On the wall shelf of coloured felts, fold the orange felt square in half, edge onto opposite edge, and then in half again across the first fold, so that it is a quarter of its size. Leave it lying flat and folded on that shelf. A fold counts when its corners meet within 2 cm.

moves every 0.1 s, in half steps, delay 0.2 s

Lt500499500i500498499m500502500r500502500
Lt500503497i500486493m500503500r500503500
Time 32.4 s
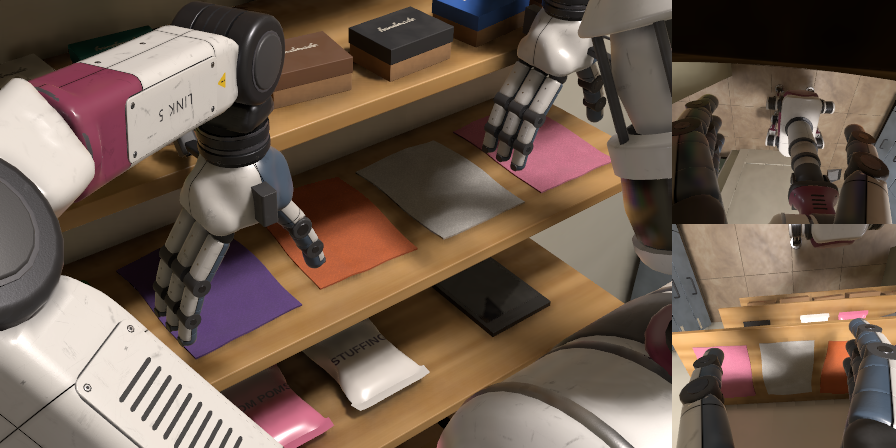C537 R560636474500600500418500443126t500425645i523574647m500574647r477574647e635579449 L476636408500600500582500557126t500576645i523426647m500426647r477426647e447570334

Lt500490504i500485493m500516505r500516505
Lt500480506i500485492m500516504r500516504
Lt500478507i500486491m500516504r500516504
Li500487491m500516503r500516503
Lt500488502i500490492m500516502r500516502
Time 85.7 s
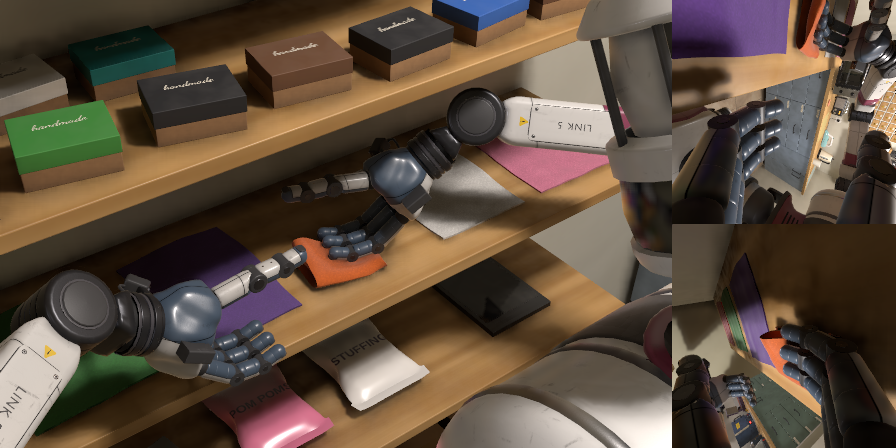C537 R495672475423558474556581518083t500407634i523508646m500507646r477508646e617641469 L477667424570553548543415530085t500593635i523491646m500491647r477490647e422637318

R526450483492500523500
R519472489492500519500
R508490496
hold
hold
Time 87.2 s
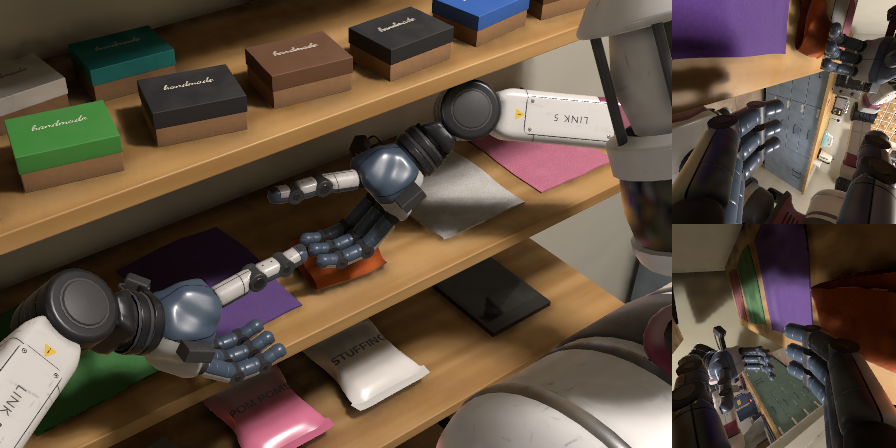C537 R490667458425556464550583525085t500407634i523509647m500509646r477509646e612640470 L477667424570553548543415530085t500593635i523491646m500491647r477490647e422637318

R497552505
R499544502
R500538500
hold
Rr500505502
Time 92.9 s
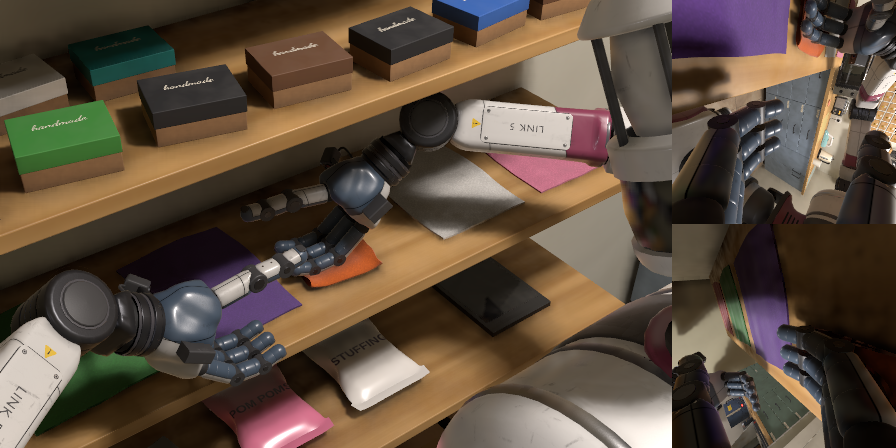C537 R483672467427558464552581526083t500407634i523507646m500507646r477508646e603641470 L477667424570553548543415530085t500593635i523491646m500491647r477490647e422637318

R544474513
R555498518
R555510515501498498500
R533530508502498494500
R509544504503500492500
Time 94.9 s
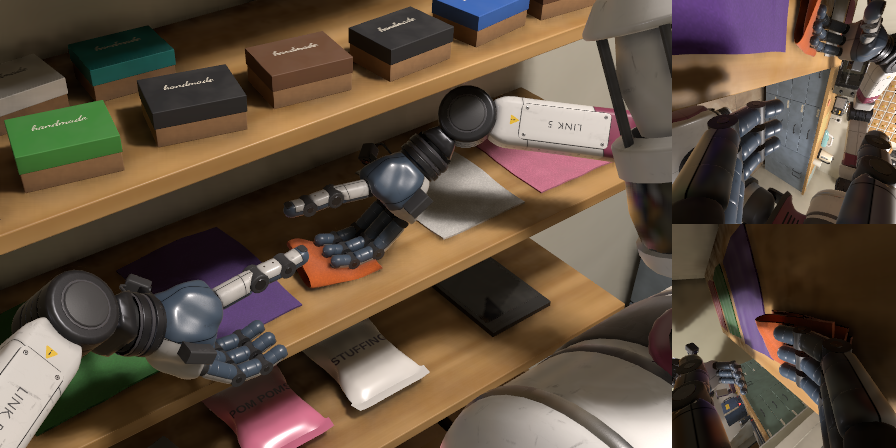C537 R495676471428560465553580527078t500407634i523501644m500502644r477502644e613644469 L477667423570553548543415530085t500593635i523491646m500491647r477490647e422637318

R509422494494502513500
R538434494493510517500
R560458497492520519500
R549480499493516514500
R520492499
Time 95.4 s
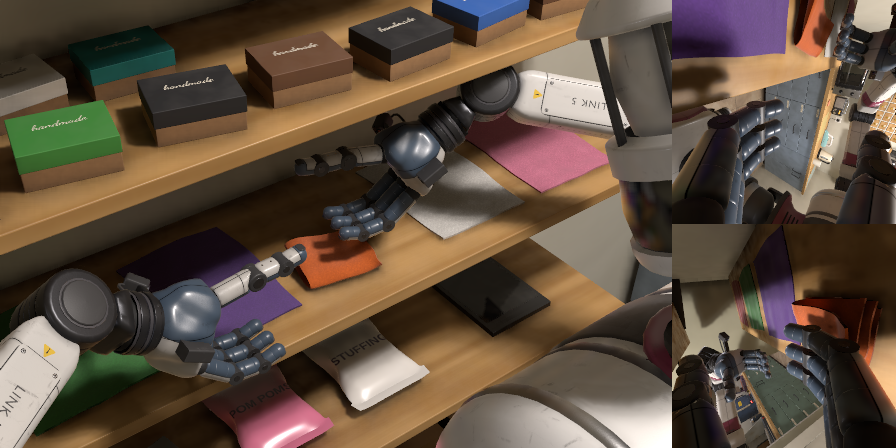C537 R501661470419550468546587519085t500407634i523509647m500509646r477509647e625640468 L477667424570553548543415530085t500593635i523491646m500491647r477490647e422637318

hold
hold
hold
hold
R457504488500494500500
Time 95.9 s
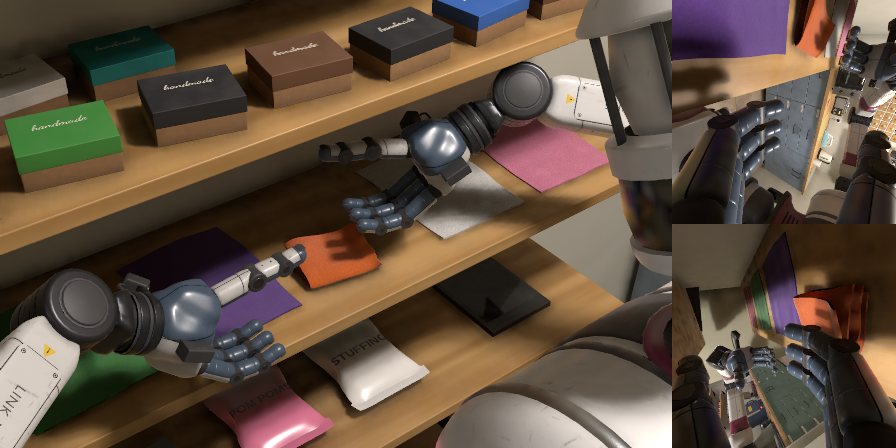C537 R504659470417547469544588517085t500407634i523509647m500509646r477509647e629641467 L477667424570553548543415530085t500593635i523491646m500491647r477490647e422637318

R417508476501488498500
R396518469504486491500
R404528467508486484500
R440538479507492486500
R477546492505498489500
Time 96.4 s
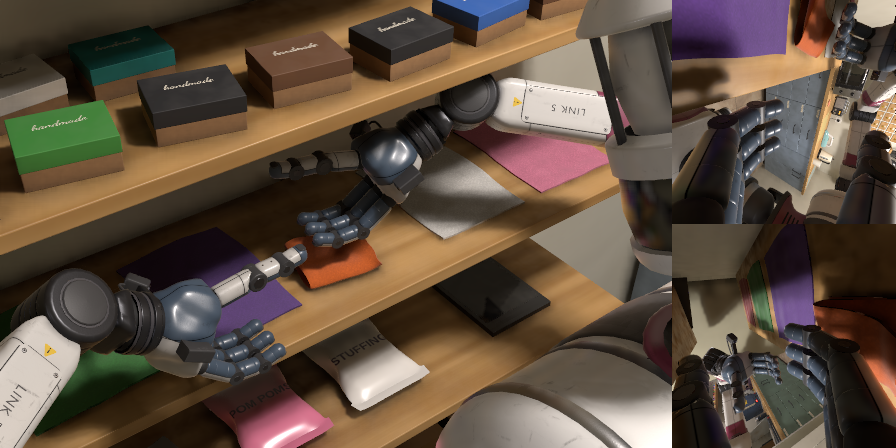C537 R485663464424553462547585523085t500407634i523509647m500509646r477509647e607640470 L477667424570553548543415530085t500593635i523491646m500491647r477490647e422637318

R498554503
R498556506
R498556503
R499552502
R500546500
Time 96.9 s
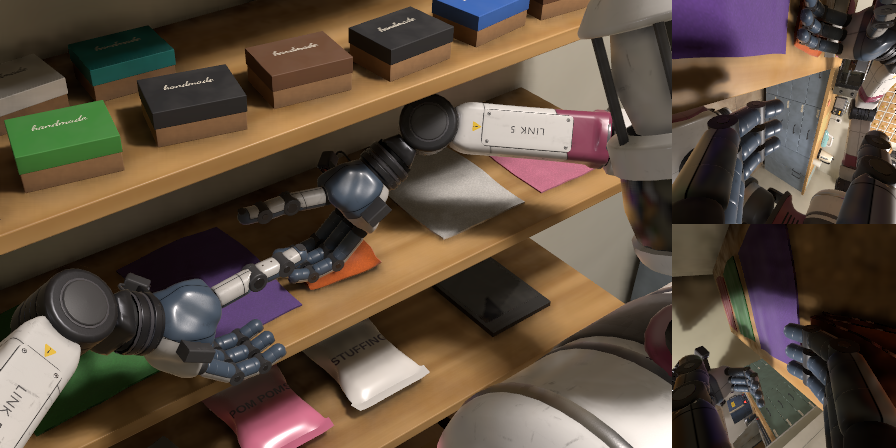C537 R482675463426557463550582526084t500407634i523506646m500508646r477506646e603644469 L477667424570553548543415530085t500593635i523491646m500491647r477490647e422637318

hold
hold
hold
hold
hold
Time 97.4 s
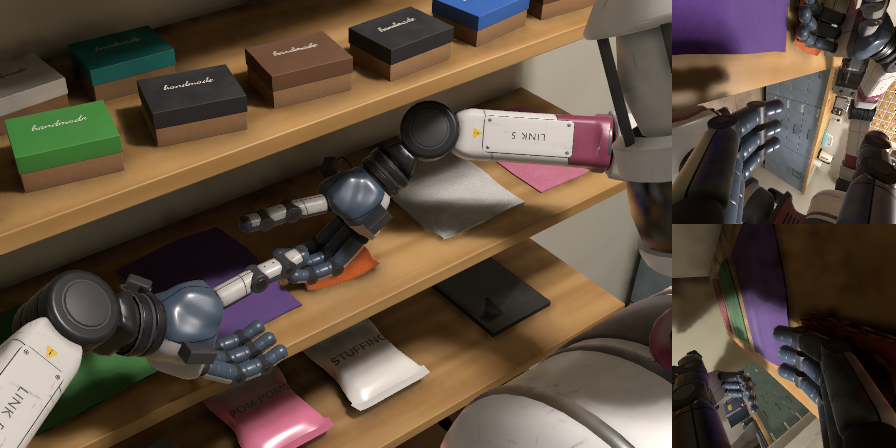C537 R483676464427558464552581527077t500407634i523498643m500501644r477499643e603644469 L478667423570553548543415530085t500593635i523491646m500491647r477490647e422637318

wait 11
R495530497
R495500497
R497468498
R498438496496500507500 Lt500501500
R509424494495500511500
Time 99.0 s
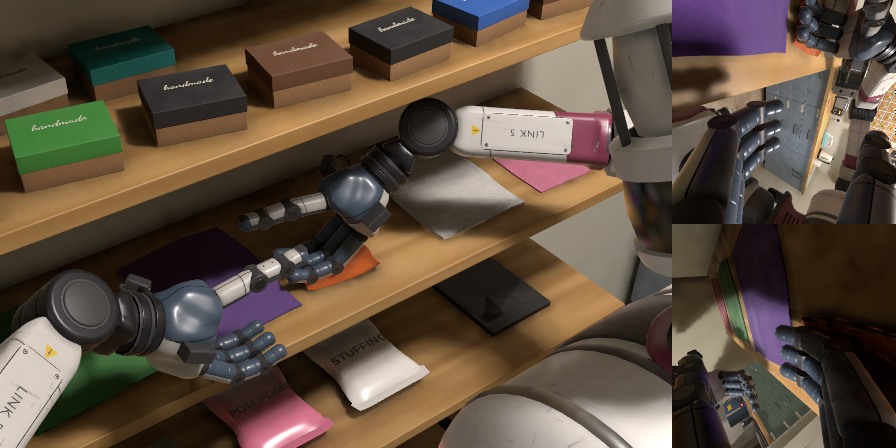C537 R482674463428559464552581526082t500407634i523505645m500507646r477506646e602642470 L477667424570553548543415530085t500593635i523491646m500491647r477490647e422637318

R535446495496500509500
R560474500497500505500
R573496503
R569512501501498498500
R542530499502498494500
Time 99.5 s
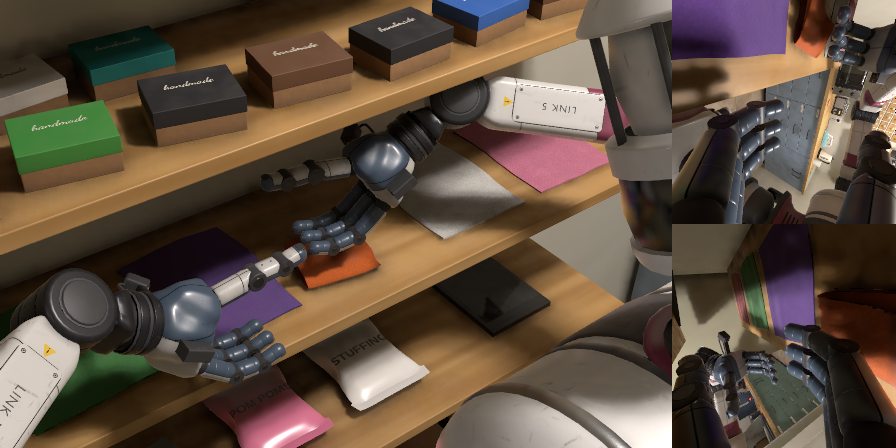C537 R493662463424554463548584524085t500407634i523509647m500509646r477509647e615639470 L477667424570553548543415530085t500593635i523491646m500491647r477490647e422637318

R513546502503500492500
R498556503
R497558505
R498558503
R499554502e496532495
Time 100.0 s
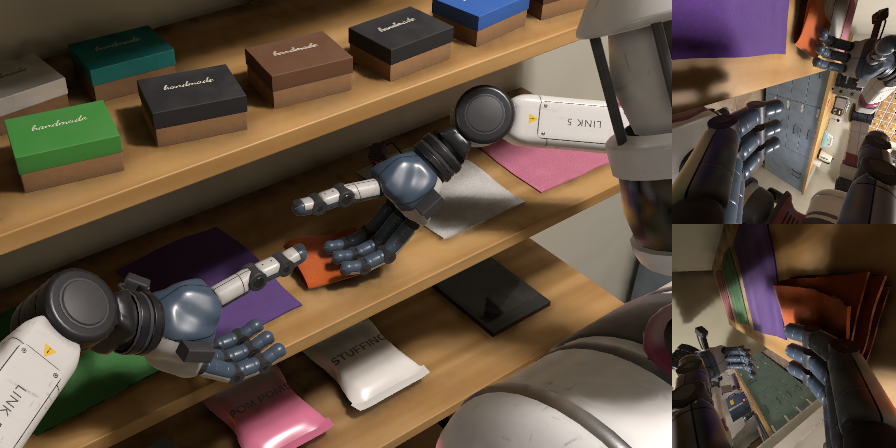C537 R498674463426557464551582526085t500407634i523509647m500509646r477509647e619642469 L477667424570553548543415530085t500593635i523491646m500491647r477490647e422637318

R500544500
R497538498497498498500
R495536497r500505501
Rr500508502
Rr500512503
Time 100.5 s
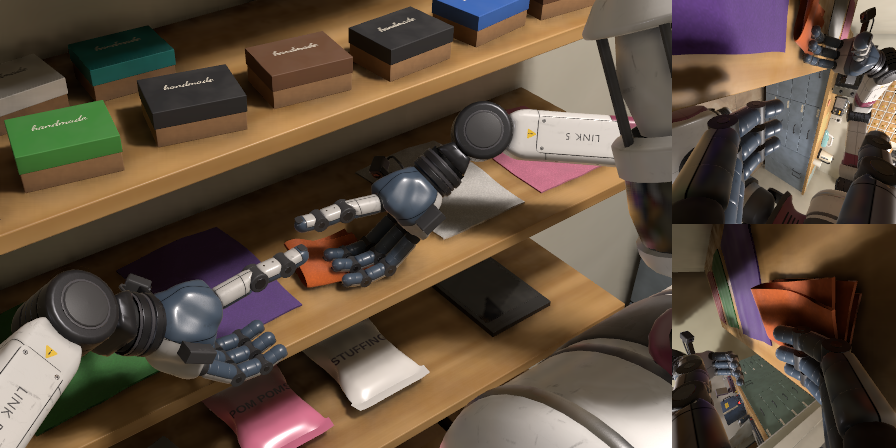C537 R498677464427559465552581528074t500407634i523499643m500499643r477506645e619644469 L478667423570553548543415530085t500593635i523491646m500491647r477490647e422637318

Rr500514504
Rr500515504
Rr500515505
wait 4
Rr500513503
Rr500512503
Rr500511502
hold
Rr500511502
R495528497
R495500497r500513503
R495466497r500514504
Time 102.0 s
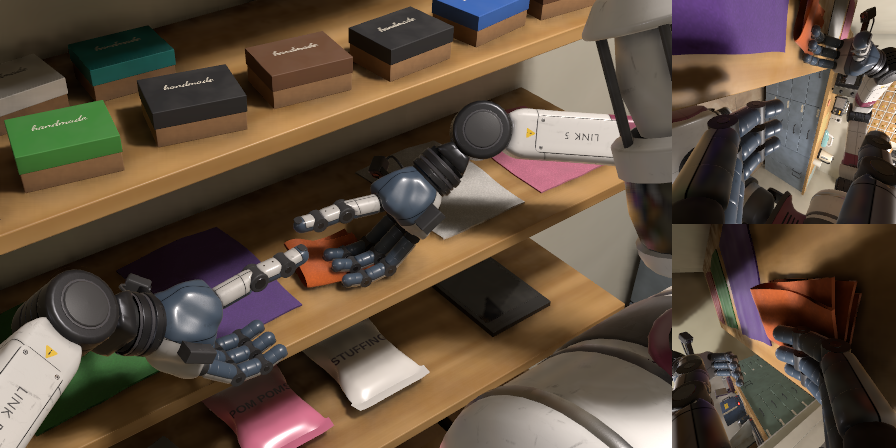C537 R498677464427559466552580528075t500407634i523499643m500499643r477507646e618644469 L478667423570553548543415530085t500593635i523491646m500491647r477490647e422637318

R498436496493498507500r500512503
R507420497494502513500r500499500
R528436519492512516500r500492498
R543458543491520518500r500490498
R533482537493514514500r500493498
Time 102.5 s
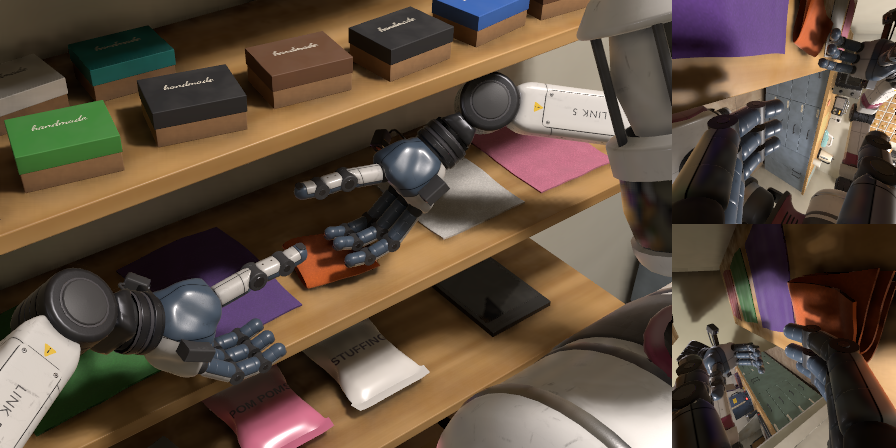C537 R500662465423553465548585522085t500407634i523509647m500509646r477517648e623640469 L477666424570553548543415530085t500593635i523491646m500491647r477490647e422637318

R513494513
hold
hold
hold
hold
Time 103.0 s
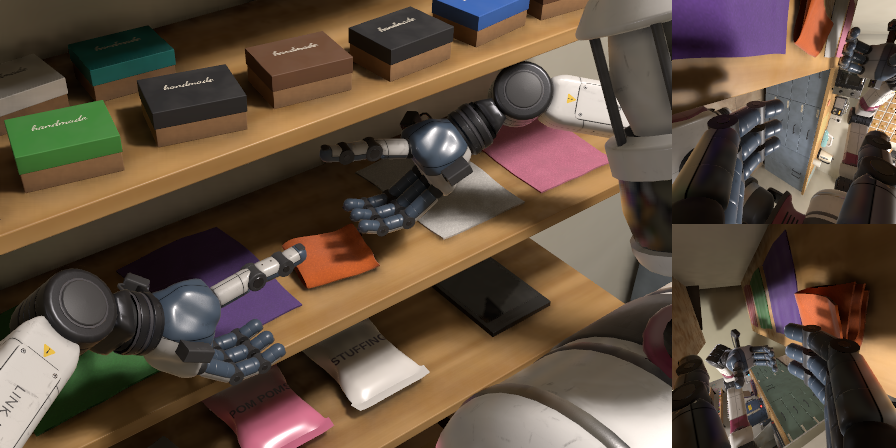C537 R504659469417547469544588517085t500407634i523509647m500509646r477510647e629641467 L477667424570553548543415530085t500593635i523491646m500491647r477490647e422637318

hold
R499504502
hold
R500502500
hold
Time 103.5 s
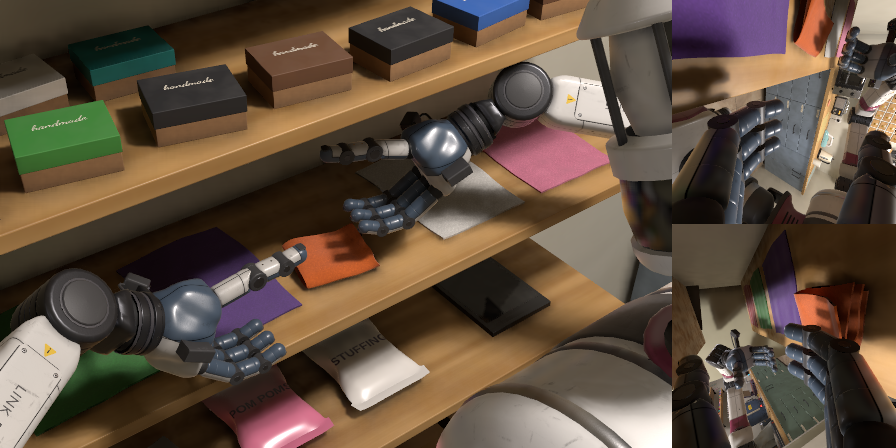C537 R504660470417547469544588517085t500407634i523509647m500509646r477510647e629641467 L477667424570553548543415530085t500593635i523491646m500491647r477490647e422637318

hold
R470516509504494491500
R443534517508488481500
R444550515507486483500
R467556509505490489500
R489554505
R498550503502498497500
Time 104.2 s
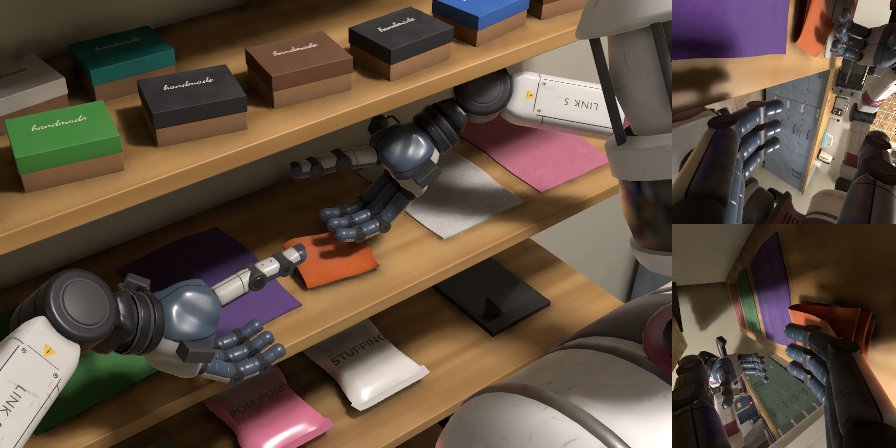C537 R495668472425556464550583524085t500407634i523509647m500509646r477510647e614642470 L477667424570553548543415530085t500593635i523491646m500491647r477490647e422637318

R498550503501500498500
R499548502
R500546500
hold
hold
